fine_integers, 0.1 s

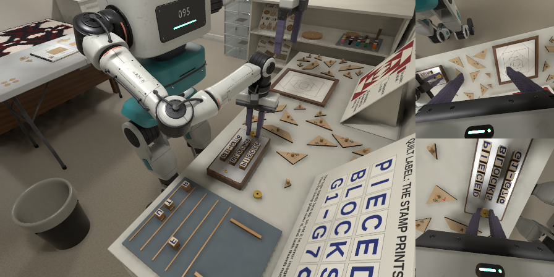R 396 46 826, 0 0 -100, -97 -22 0, 24. L 339 340 1037, 0 0 -100, 0 100 0, 128. Base. Camera 691 -540 1387, -49 56 -67, 77 63 -4
39550,4599,82604,-24576,19557,-17,2376,33927,34010,103704,-25,31411,-6,12800,0,0,0

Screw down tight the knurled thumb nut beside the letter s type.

39550,4597,82604,-24646,19466,-17,3876,33926,34009,103702,-24,31412,-5,12800,-5,2,0
